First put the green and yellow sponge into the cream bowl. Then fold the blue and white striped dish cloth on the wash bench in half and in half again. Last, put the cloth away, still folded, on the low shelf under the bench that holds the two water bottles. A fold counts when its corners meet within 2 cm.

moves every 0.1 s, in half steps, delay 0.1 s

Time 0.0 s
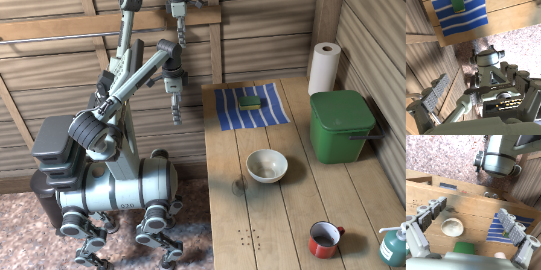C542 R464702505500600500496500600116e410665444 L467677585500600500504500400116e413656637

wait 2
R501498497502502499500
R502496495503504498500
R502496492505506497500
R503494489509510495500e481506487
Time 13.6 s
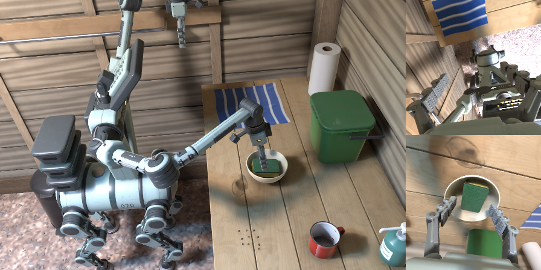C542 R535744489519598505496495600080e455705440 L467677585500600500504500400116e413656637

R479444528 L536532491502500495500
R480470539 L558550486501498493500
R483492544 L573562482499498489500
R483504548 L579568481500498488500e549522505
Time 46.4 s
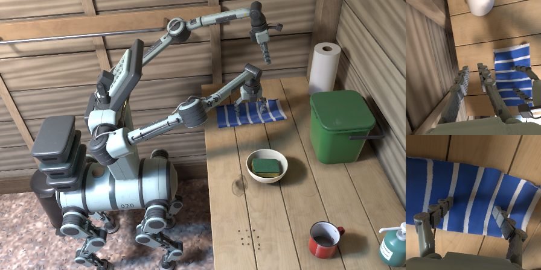C542 R533769581499598517600500510097e477707508 L555727623524597508513505401022e460690632

R501474502498500501490
R499464503491500500490
R499466503483500498460
R502476503480500497460
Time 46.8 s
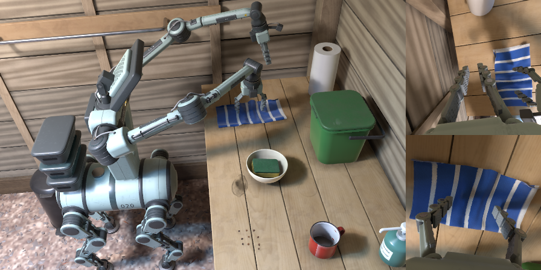C542 R533763581498599513600501510096e475705511 L555727623524597508513505401022e460690632

R501482502485500497460
R498490501493500499467
hold
hold
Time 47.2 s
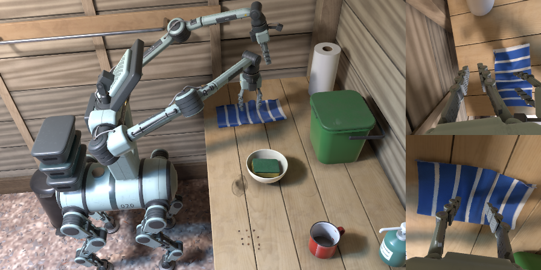C542 R533760582499600504600501510056e473704520 L555727623524597508513505401022e460690632

hold
hold
hold
R500516500497498499500
R499530503
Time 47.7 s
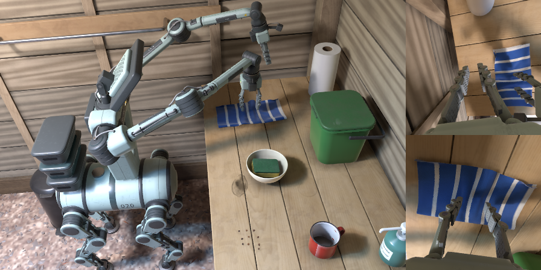C542 R533760582499600503600500510054e473704520 L555727623524597508513505401022e460690632

R499536503
R500532500497498499500
R498520501
hold
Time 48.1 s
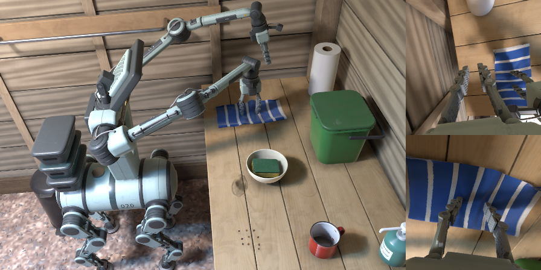C542 R533767582500600501599500512055e474707520 L555726623524597508513505401022e460690632

R500510500501500502490
R501510502501500502490
R501510502500500500490
R498510501
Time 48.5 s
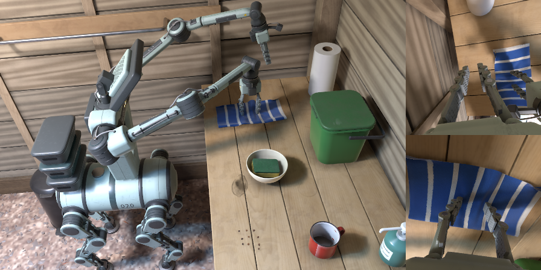C542 R533767582500600501599500511053e474707520 L555727623524597508513505401023e460690632

hold
hold
R503512501501500502493
hold
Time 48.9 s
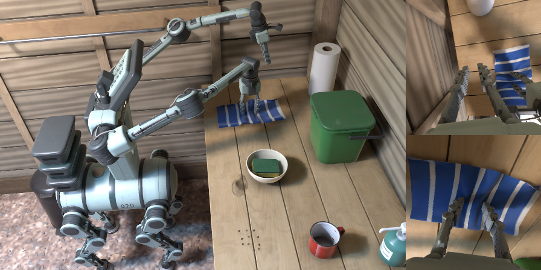C542 R533766582500600501599500511044e474706520 L555726623524597508513505401023e460690632

hold
R498512501
R498512501500500500490
hold
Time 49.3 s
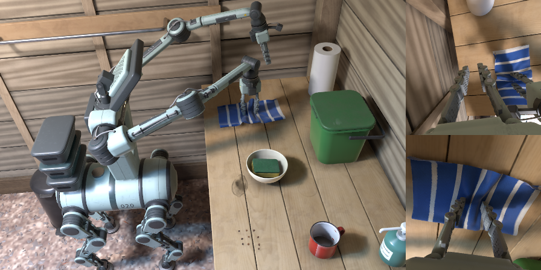C542 R533766582500600502599500511034e474706519 L555726623524597508513505401023e460690632

hold
hold
R501512502498500501494
hold
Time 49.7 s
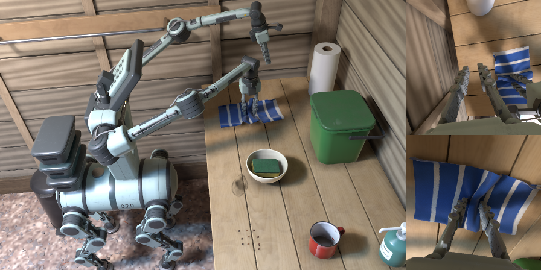C542 R533766582500600502599500511029e474706519 L555726623524597508513505401023e460690632

hold
R500512500
R500512500501498502492
hold
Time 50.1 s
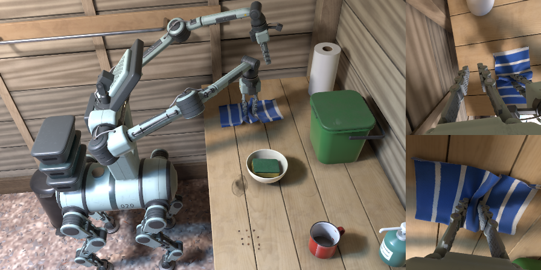C542 R533766582500600501599500511024e474707520 L555726623524597508513505401023e460690632

hold
R500512500500500500500
R500512500500500500493
hold
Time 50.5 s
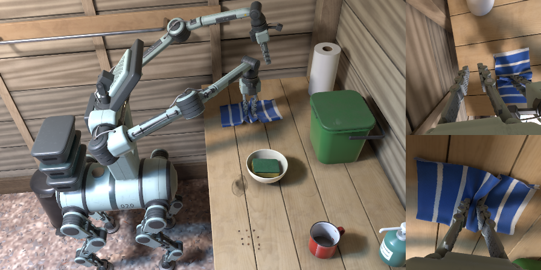C542 R533767582500600501599500512016e474707520 L555726623524597508513505401023e460690632

hold
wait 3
R500512500501500502494
R500510500500500500494
R500510500500500500494
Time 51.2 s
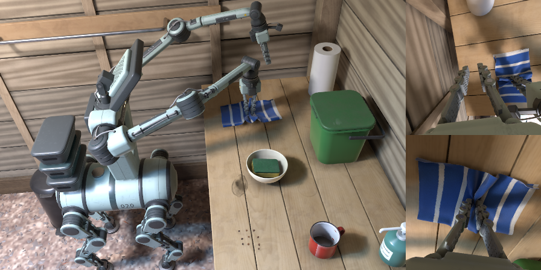C542 R533767582500600502599500512011e474707520 L555726623524597508513505401023e460690632

R501510502498500501495
hold
R500510500501500502500
hold
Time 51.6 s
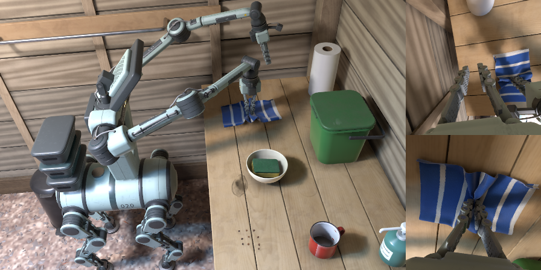C542 R533767582500600501599500512006e474707520 L555726623524597508513505401023e460690632

hold
hold
R500508500
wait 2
R500490500
R500472500503500501500
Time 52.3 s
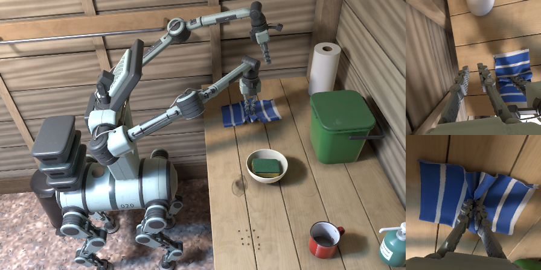C542 R533767582499600502599500512005e474707520 L555727623524597508513505401023e460690632

R500460500504500500490
R499456498505500502500
R500458500505500502500
R502464499504500500500
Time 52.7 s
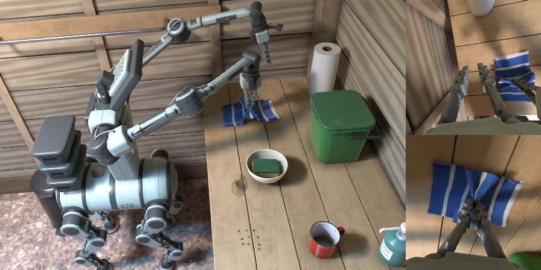C542 R533757582499600506599500512004e473703519 L555727623524597508513505401023e460690632

R500480500
hold
hold
hold
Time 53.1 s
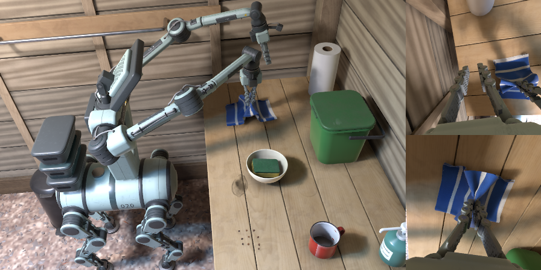C542 R533754582499600506599500512004e473702519 L555727623524597508513505401023e460690632

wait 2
R499476498
R497450499
R495436498
R492438498499500498500
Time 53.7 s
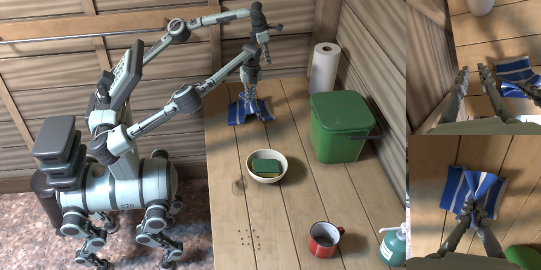C542 R533749582499600507599500512004e471701520 L555727623524597508513505401023e460690632

R491436496499500494500
R488436495501500490500e484454484
R487442493501500490500e483454478
R488452495502500492500
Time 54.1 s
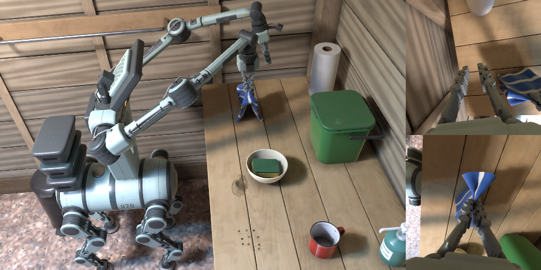C542 R530734581504600507599496512004e468693520 L555727623524597508513505401023e460690632

R494474497
R499492498
hold
hold
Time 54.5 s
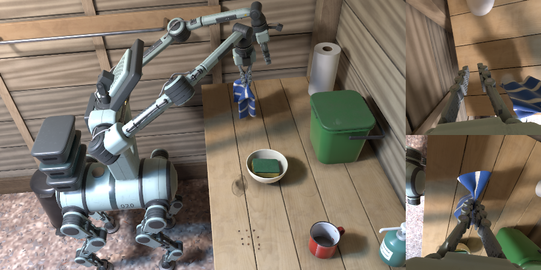C542 R529728580507599508599492512004e466689518 L555727623524597508513505401023e460690632

R500500500499500498500
hold
R500500500
hold
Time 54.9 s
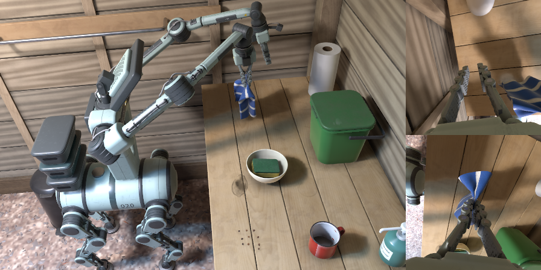C542 R529728580508599507599491512004e466688518 L555727623524597508513505401022e460690632

hold
hold
hold
hold
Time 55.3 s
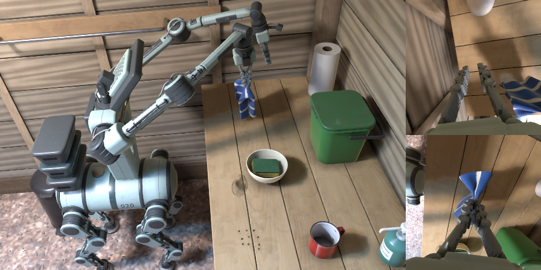C542 R529728580508599507599491512004e466688517 L555727623524597508513505401022e460690632

hold
hold
hold
hold
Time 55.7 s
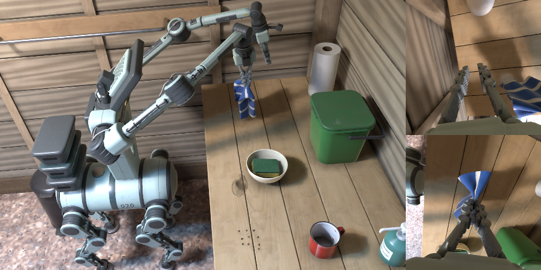C542 R529728580508599507599491512004e466688517 L555727623524597508513505401023e460690632

hold
hold
hold
hold
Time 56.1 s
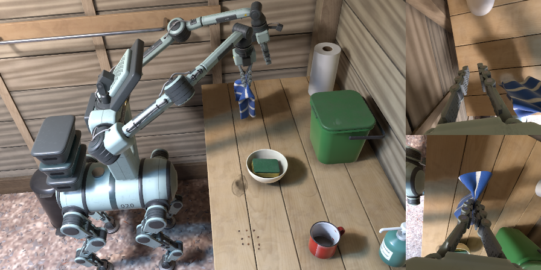C542 R529728580508599507599491512004e466688517 L555727623524597508513505401023e460690632

hold
hold
hold
hold
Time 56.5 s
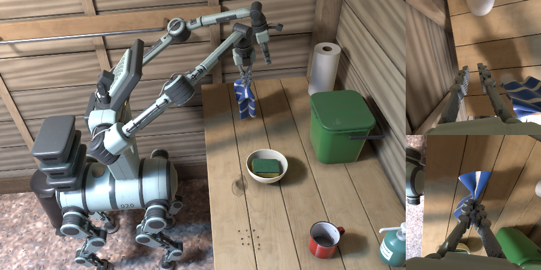C542 R529728580508599507599491512004e466688517 L555727623524597508513505401023e460690632

hold
hold
hold
hold
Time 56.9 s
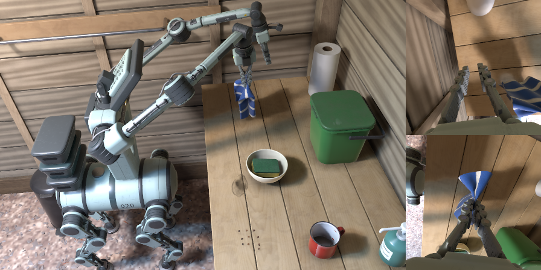C542 R529728580508599507599491512004e466688517 L555727623524597508513505401023e460690632

R500500500501506502500
R499500503501514502500
R497500504502522503500
R497500504505530504500
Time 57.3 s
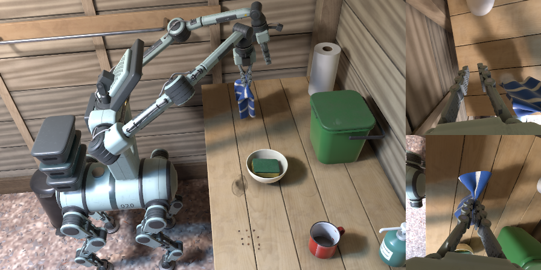C542 R529728581507599507600493504004e466689518 L555727623524597508513505401023e460690632

R497500504505534504500
R497500504503534505500
R497500506503534505500
R498500505506534506500
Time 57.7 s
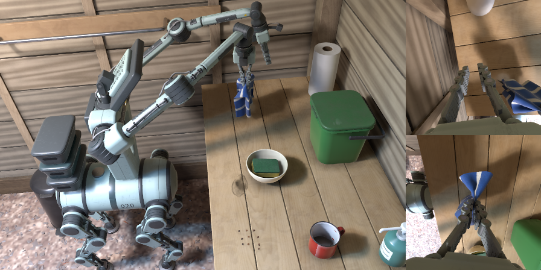C542 R528728582505599509597497475004e466689519 L555727623524597508513505401023e460690632

R498498505506536506500
R497498504505536504500
R497500504503534505500
R497500504504534507500
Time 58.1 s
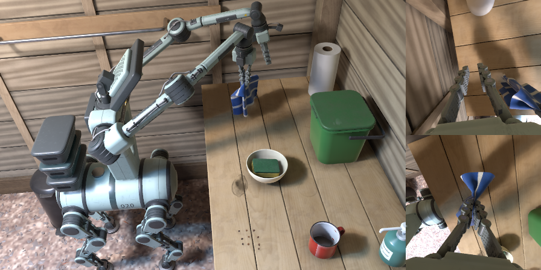C542 R528728583504599511588502453004e466689519 L555727623524597508513505401023e460690632

R497500506506534506500
R498500505505534504500
R497498504505534504500
R497500504503534505500
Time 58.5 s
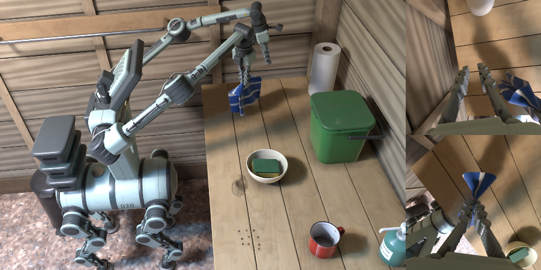C542 R527727584503599514570508429004e466688518 L555727623524597508513505401023e460690632

R497500504503536505500
R497500506505536504500
R497498504505534504500
R497498504504534507500e493492499
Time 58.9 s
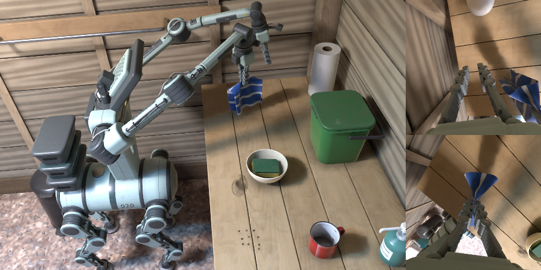C542 R526728585503599516550512414004e466688517 L555727623524597508513505401023e460690632

R497500504504534507500
R499502503505534504500
R499502503505534504500
R497504499506532506500
